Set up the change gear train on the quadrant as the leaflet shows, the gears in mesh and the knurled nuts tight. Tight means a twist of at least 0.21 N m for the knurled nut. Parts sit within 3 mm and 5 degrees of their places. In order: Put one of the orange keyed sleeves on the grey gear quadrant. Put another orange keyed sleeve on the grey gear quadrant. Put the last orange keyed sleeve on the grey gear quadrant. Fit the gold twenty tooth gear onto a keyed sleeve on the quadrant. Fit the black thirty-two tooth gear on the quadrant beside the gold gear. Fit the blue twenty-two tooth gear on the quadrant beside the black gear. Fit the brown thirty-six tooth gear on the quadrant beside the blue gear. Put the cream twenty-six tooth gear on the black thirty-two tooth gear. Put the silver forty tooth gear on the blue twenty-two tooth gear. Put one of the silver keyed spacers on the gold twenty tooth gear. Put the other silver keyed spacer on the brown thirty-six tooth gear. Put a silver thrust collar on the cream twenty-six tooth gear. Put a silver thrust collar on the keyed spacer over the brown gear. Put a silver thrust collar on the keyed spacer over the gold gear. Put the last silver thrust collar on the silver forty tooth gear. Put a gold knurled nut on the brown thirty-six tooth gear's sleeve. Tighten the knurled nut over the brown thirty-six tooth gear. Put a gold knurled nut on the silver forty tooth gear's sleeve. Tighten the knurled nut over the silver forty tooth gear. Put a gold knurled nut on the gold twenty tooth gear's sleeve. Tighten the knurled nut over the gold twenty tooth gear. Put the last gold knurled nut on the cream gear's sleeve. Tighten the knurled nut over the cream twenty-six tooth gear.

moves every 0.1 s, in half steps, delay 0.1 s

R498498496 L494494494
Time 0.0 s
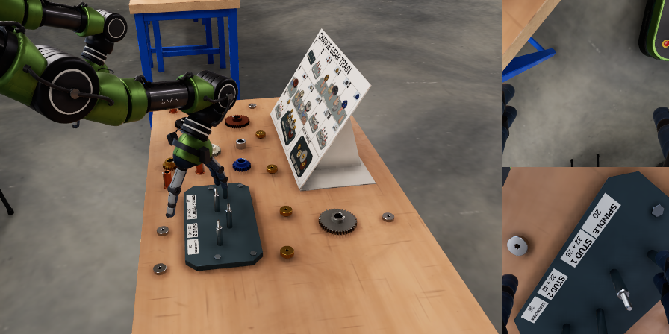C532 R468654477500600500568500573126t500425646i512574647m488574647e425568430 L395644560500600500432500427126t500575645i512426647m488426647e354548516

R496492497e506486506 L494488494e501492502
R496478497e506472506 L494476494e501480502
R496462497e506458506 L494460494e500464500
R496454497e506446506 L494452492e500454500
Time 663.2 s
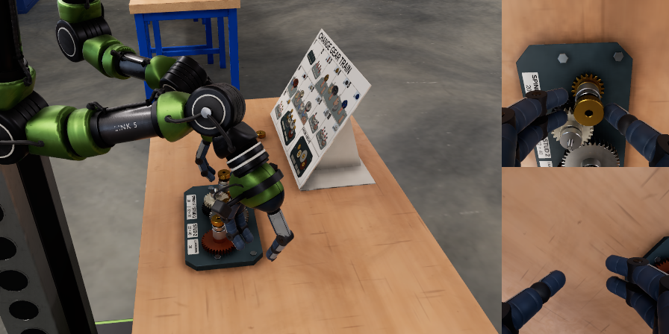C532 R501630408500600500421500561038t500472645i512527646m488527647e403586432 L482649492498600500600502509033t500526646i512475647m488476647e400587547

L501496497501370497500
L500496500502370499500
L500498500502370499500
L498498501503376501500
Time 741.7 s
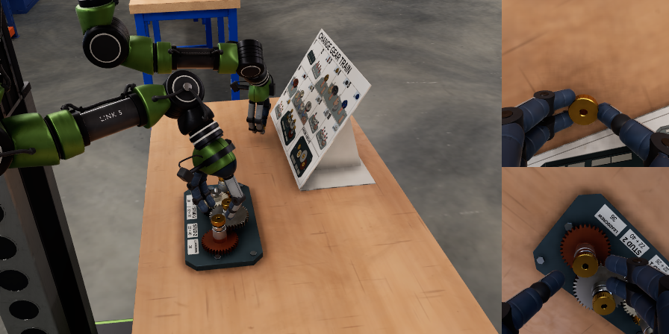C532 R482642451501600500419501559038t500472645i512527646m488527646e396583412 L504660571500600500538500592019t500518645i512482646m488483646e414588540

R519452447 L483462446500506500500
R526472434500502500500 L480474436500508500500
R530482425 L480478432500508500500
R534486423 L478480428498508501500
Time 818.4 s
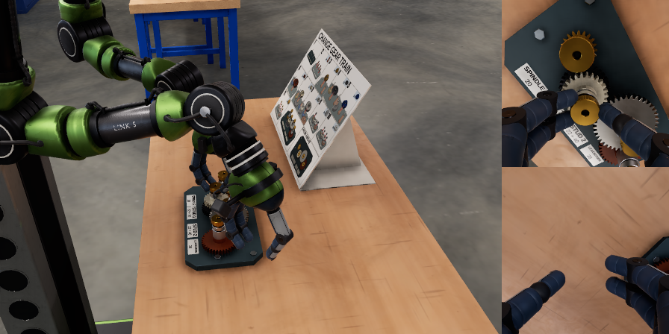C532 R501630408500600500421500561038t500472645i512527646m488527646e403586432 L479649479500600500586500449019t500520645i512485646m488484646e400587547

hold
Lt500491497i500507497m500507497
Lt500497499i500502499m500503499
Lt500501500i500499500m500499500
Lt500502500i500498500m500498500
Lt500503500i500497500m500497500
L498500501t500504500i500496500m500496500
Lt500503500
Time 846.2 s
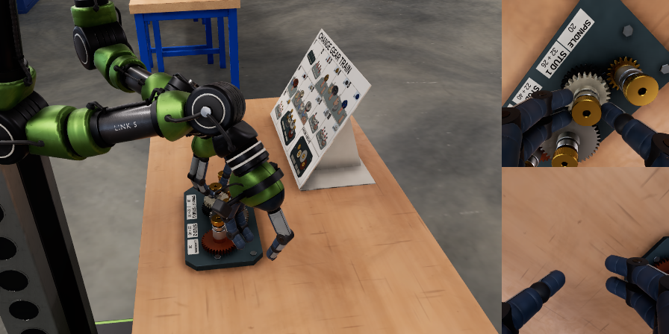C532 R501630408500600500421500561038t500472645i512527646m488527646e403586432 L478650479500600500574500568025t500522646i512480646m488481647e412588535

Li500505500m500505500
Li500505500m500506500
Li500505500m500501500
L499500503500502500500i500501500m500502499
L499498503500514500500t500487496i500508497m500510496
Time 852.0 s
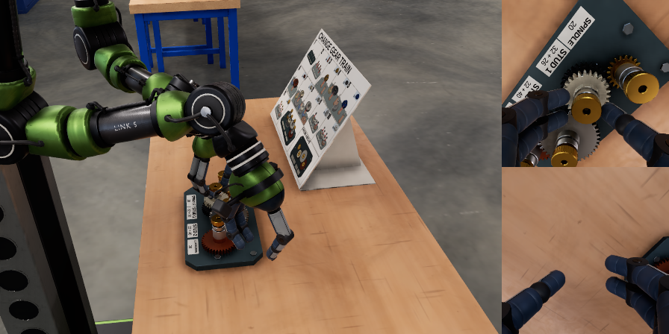C532 R501630408500600500421500561038t500472645i512527646m488527646e403586432 L479650479500600500573500568028t500523645i512478646m488477646e412588535

Lt500501500i500504501m500504501
Li500504501
Li500504500m500504500
Li500506500m500505500
L498500501500502500500i500506500m500506500
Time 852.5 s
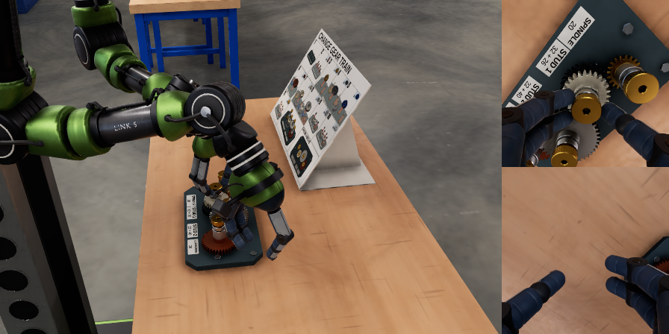C532 R501630408500600500421500561038t500472645i512527646m488527646e403586432 L479650479499600500573500568024t500523646i512482647m488482647e412588535

L498498501500516500500i500501500m500505500
L498498501500530500500i500500499m500506500
L499498503499542498500t500493498i500508497m500505498
L497500504499546498500t500482493i500517493m500512494
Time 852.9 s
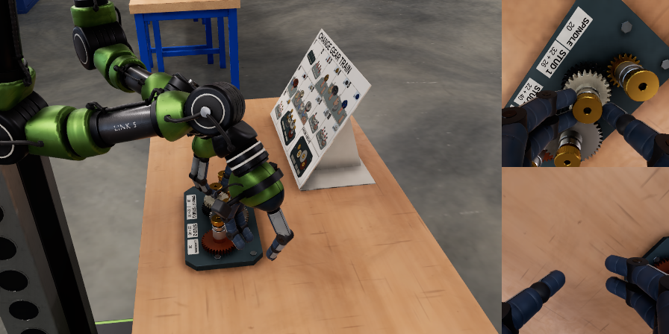C532 R501630408500600500421500561038t500472645i512527646m488527646e403586432 L479649479499600500578501563022t500524646i512483648m488486647e412588535

L497500504499548498500t500473487i500525489m500519490
L497498504500550500500t500470485i500528487m500522489
L497498504500550500500t500472486
L496498505500550500500
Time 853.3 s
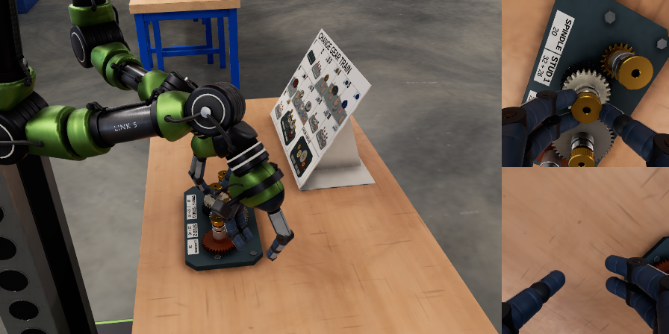C532 R501630408500600500421500561038t500472645i512527646m488527646e403586432 L479650479499600500591501541017t500520644i512484647m488489646e409588539

L497498506499550498500
L497498506499550498500t500473487m500520490
L498498505501552497500
L498498505501552497500
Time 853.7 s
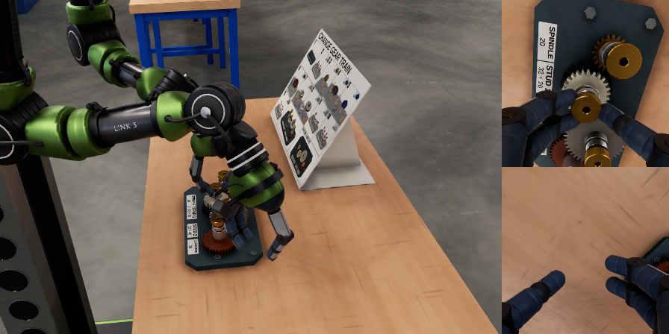C532 R501630408500600500421500561038t500472645i512527646m488527646e403586432 L479650479499600500599501516016t500520644i512484647m488489646e406588542

L498498505501552497500
L498498505499552498500
L498498505500552500500
L499498507500548500500i500530485m500517491
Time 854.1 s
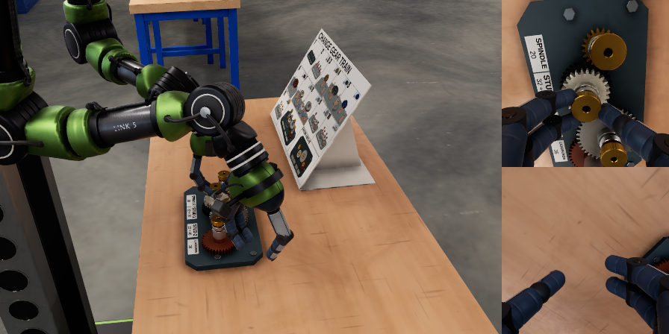C532 R501630408500600500421500561038t500472645i512527646m488527646e403586432 L479650478500600500599500489015t500519644i512483647m488491645e404587545

L500498509499536498500
L502498508
Li500531485m500514493
hold
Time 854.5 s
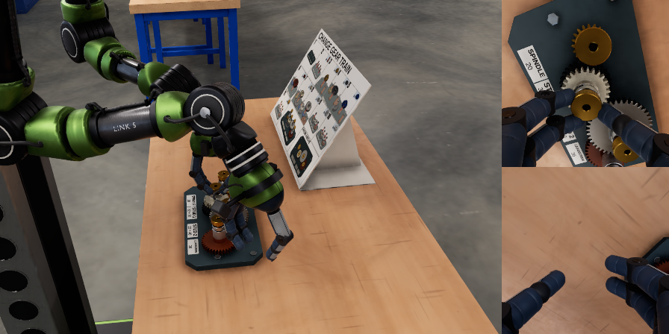C532 R501630408500600500421500561038t500472645i512527646m488527646e403586432 L478650478499600500595501469014t500519644i512482647m488493645e402587546

hold
hold
L503498510502512499500i500532484m500512493
L503498510502520499500
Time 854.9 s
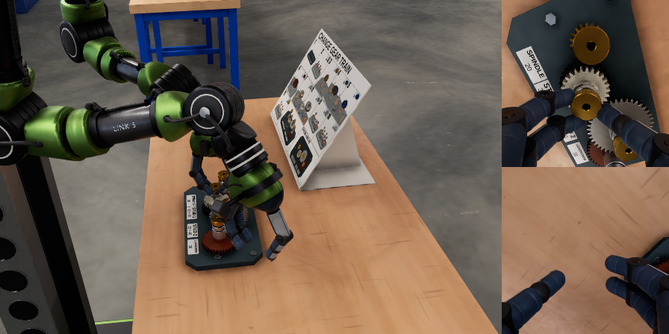C532 R501630408500600500421500561038t500472645i512527646m488527646e403586432 L478650478500600500594500467014t500519644i512482647m488494645e402587546

hold
hold
L503498510499506498500
hold
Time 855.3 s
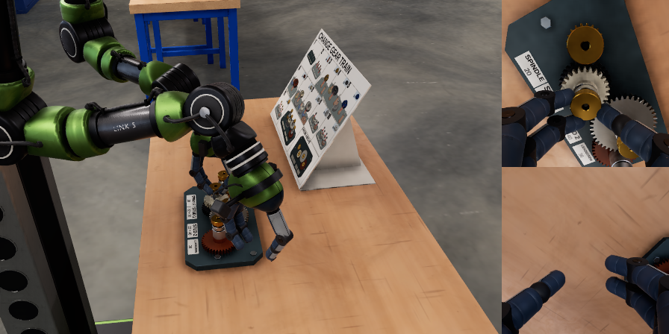C532 R501630408500600500421500561038t500472645i512527646m488527646e403586432 L478650478500600500592501460013t500518643i512482647m488494644e401587547

Lt500475488i500533483m500511494
hold
Lt500481492i500526489m500508496
Lt500493498i500509497m500503499
Lt500501500i500499500m500499500
Lt500502500i500498500m500498500
Lt500503500i500498500m500497499
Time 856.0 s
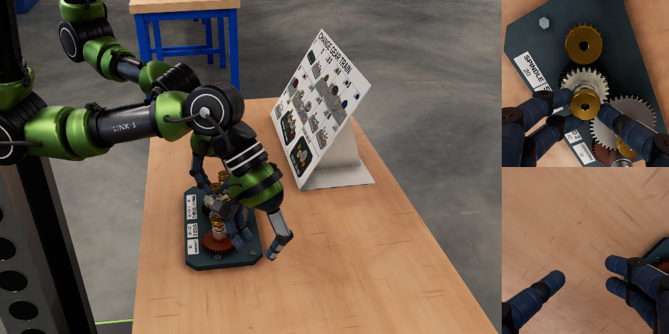C532 R501630408500600500421500561038t500472645i512527646m488527646e403586432 L478650478500600500591500459017t500520644i512480648m488492645e401587547

Lt500504500i500497499m500496499
Lt500507501i500494499m500484501
Lt500505501m500481501
Lt500502501i500497499m500479501
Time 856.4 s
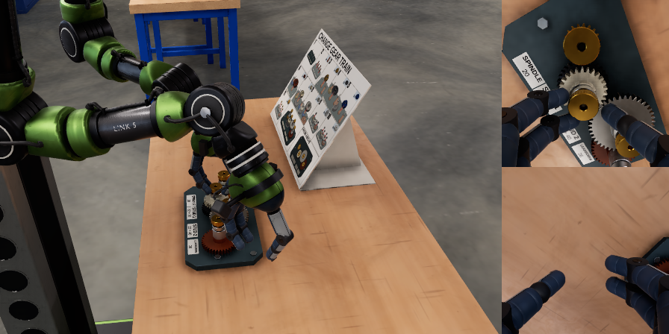C532 R501630408500600500421500561038t500472645i512527646m488527646e403586432 L479650478500600500591500459028t500525644i512475647m488484645e401587547

Lt500500501i500500499m500490501
L497500499500496500500t500500501i500501500m500499501
L497500499501472502500m500504501
L497500499501446502500
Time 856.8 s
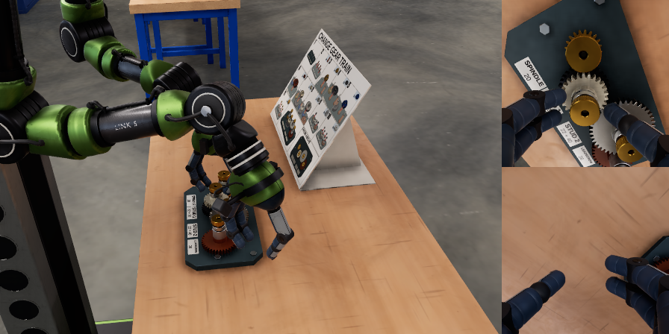C532 R501630408500600500421500561038t500472645i512527646m488527646e403586432 L479650479500600500592500460037t500526645i512474646m488471646e401587547

L498500501500426500500
L498500501500416500500
L500498500501412497500
L500496500501416497500
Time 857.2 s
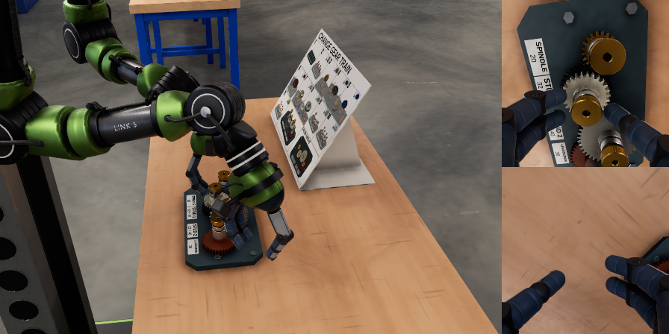C532 R501630408500600500421500561038t500472645i512527646m488527646e403586432 L479650479499600500600501497035t500527646i512474647m488474647e403587545

L500498500501438497500
hold
hold
hold
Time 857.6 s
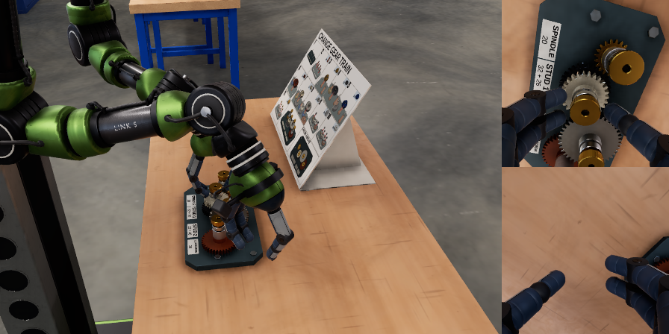C532 R501630408500600500421500561038t500472645i512527646m488527646e403586432 L479650479500600500596500529035t500527646i512474647m488474647e407588541

L498498501500498500500
hold
hold
Lt500496500i500505500m500504500
Lt500495500m500505500
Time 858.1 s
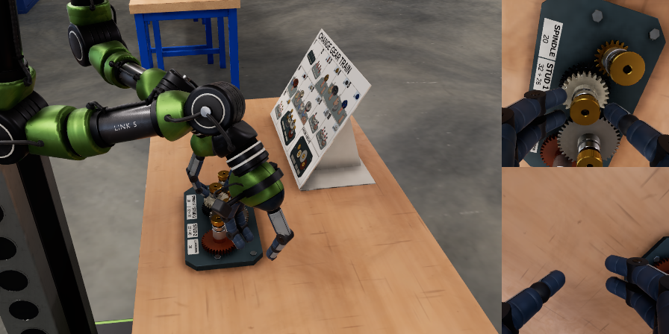C532 R501630408500600500421500561038t500472645i512527646m488527646e403586432 L479650479500600500595500530035t500526646i512474647m488474647e407588541

Lt500495500i500505500m500505500
Lt500495500i500505500m500505500
Lt500495500i500505500m500505500
Lt500500499i500505500m500505500
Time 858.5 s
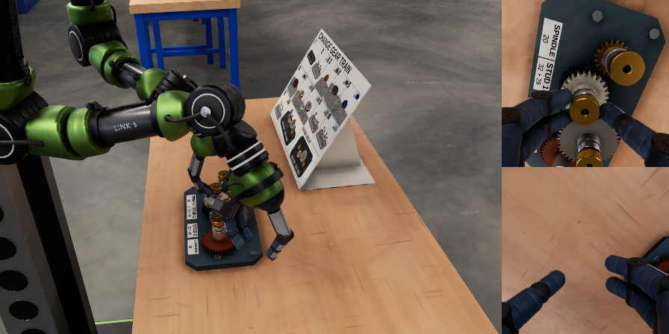C532 R501630408500600500421500561038t500472645i512527646m488527646e403586432 L479650479500600500595500530024t500521646i512480647m488480647e407588541

Lt500501500i500501500m500505500
Lt500493498i500505499m500504499
Lt500480493i500513495m500512495
Lt500471486i500521491m500519491
L498500501500502500500t500475488i500518492m500517492
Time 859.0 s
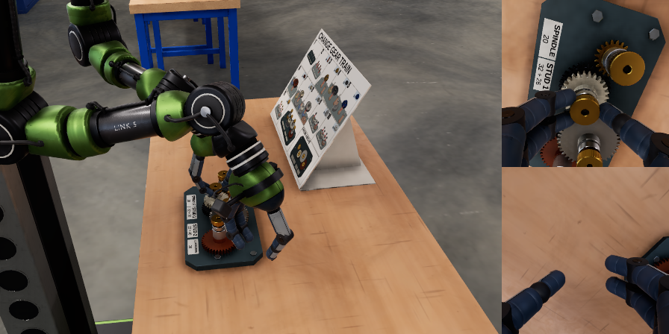C532 R501630408500600500421500561038t500472645i512527646m488527646e403586432 L479650479500600500595500530019t500519645i512483647m488484647e407588541

L497498499500514500500t500474487i500520491m500519491
L496498500500526500500t500472485i500523490m500522490
L496498500500538500500t500470484i500524489m500523489
L495498503500542500500m500522490
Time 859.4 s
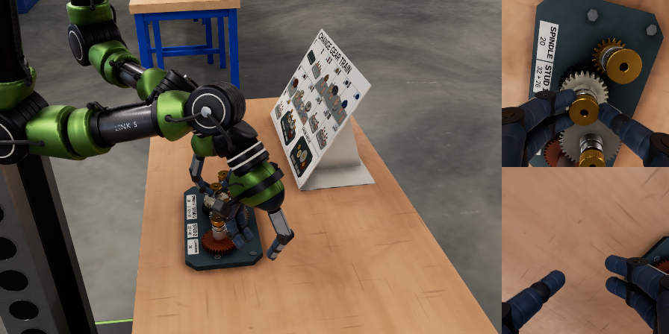C532 R501630408500600500421500561038t500472645i512527646m488527646e403586432 L479650479500600500597500523017t500518645i512483646m488484646e407588542

L495498503500544500500
L495498503500546500500
L495498503500546500500
L495498503499544498500
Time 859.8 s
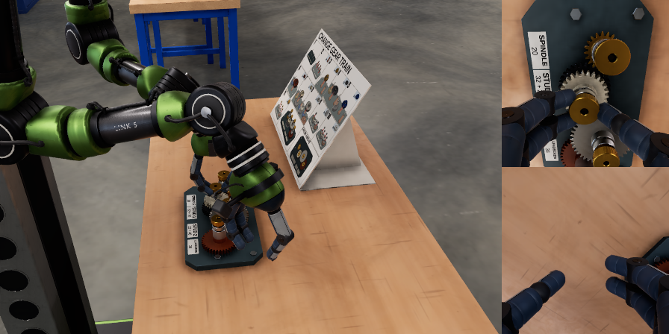C532 R501630408500600500421500561038t500472645i512527646m488527646e402586432 L479650479499600500600501500017t500518645i512483646m488486646e405587544

L496498505499534498500
hold
Li500526488m500519491
hold
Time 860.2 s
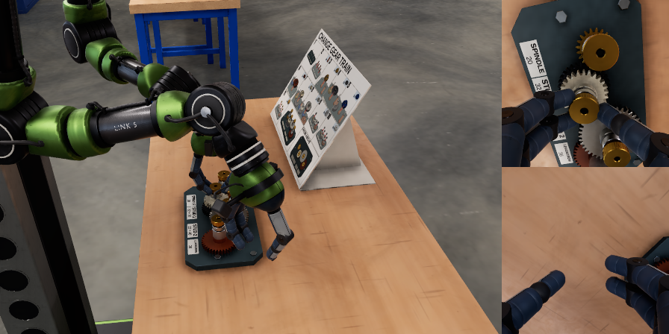C532 R501630408500600500421500561038t500472645i512527646m488527646e402586432 L479650479500600500599500484017t500518645i512482647m488487645e403587546

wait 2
Lt500478490i500521492m500513494
Lt500492497i500507498m500504498
Lt500501500i500499500m500499500
L497498506t500502500i500498500m500498500
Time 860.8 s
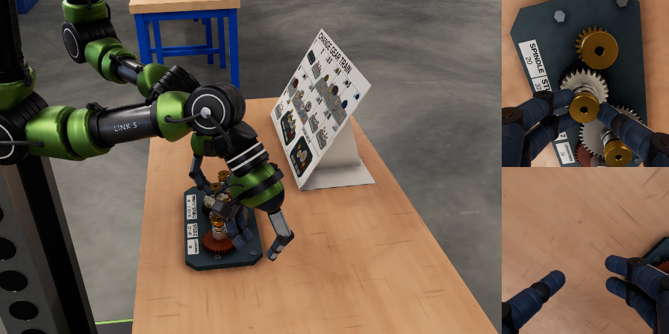C532 R501630408500600500421500561038t500472645i512527646m488527646e403586432 L479650478500600500598500482018t500519645i512481647m488487646e403587546

Lt500503500i500497500m500497500
Lt500503500i500496500m500496500
Lt500507500i500495500m500489500
Lt500507500m500488500
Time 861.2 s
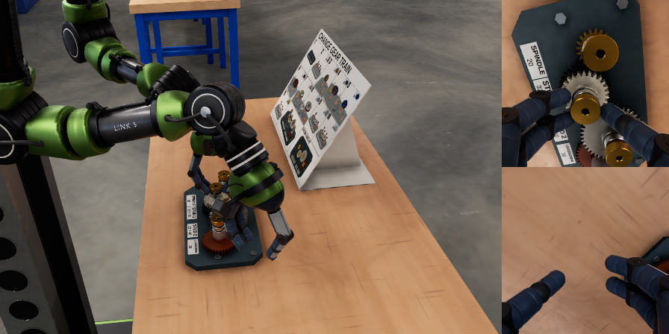C532 R501630408500600500421500561038t500472645i512527646m488527646e403586432 L479650479500600500598500482026t500523645i512477647m488483646e403587546

Lt500504501m500492501
Lt500500501m500497501
hold
Lt500499500m500501500
hold
